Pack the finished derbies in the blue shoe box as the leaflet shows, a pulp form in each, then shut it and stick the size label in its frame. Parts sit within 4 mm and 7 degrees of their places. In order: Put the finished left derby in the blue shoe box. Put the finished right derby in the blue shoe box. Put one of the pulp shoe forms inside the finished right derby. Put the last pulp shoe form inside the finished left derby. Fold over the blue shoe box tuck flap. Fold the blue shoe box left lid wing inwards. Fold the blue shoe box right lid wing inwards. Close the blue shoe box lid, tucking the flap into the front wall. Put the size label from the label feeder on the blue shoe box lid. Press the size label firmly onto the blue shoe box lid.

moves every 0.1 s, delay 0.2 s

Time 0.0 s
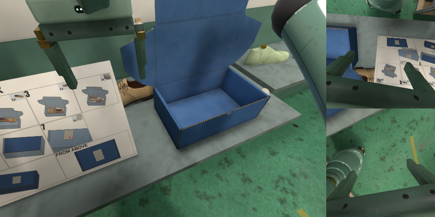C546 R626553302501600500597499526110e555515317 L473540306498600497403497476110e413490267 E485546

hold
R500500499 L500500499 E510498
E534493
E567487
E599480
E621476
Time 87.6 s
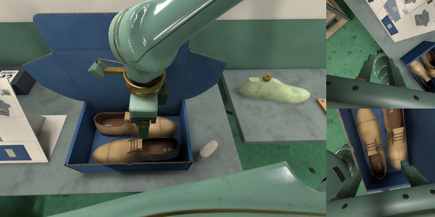C557 R488585298490600501497499600085e557501314 L379549255496598520577490563030e387501174 E488557

R525480506
R532475508500500499500
R535473508500500498500
R536473508500500498495
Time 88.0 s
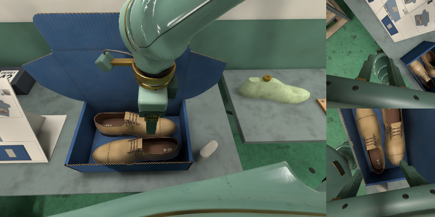C557 R494580299491600500497499600082e564498313 L379549255496598520577490563030e387501173 E488557

R535473508500500498500
R535473508500500498500
R535473509500501497500
R536475510500501497496
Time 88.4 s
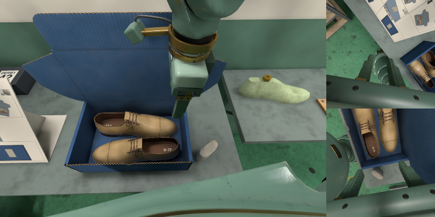C557 R509568303492600500496499600077e582495307 L379549255496598520577490563030e387501173 E488557

R537481514501500498500
R538488518502500498497
R538494523503500497500e528509484
R538497525503500497500
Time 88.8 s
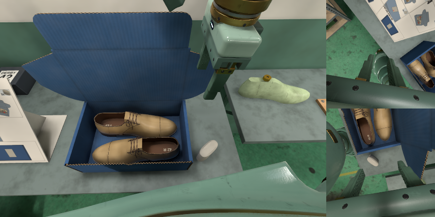C557 R522559306494600501497499600073e598495298 L379549255496598520577490563030e387501174 E488557

R538498526503500497500
R538498526503500497495
R537499527503500497500
R534501528503501498500
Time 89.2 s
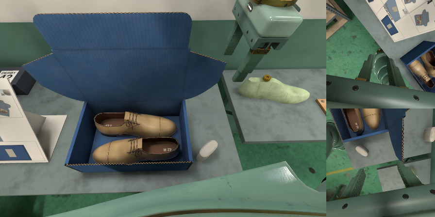C557 R540557317497600505497495600070e610501292 L379550256496598520577490563030e387502174 E488557

R524506531504501498500
R514512535504501499496
R505517539503501499500
R499519541503501499500
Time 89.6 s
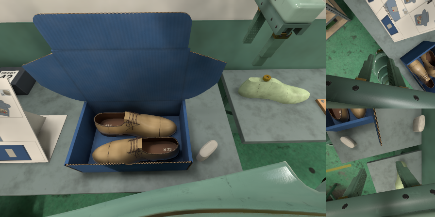C557 R553557329499600509497491600065e616507289 L379549256496598520577490563030e387502174 E488557

R497519541504501500500
R497519541504502500495
R496520540504502500500e484506518
R494521539504501500500
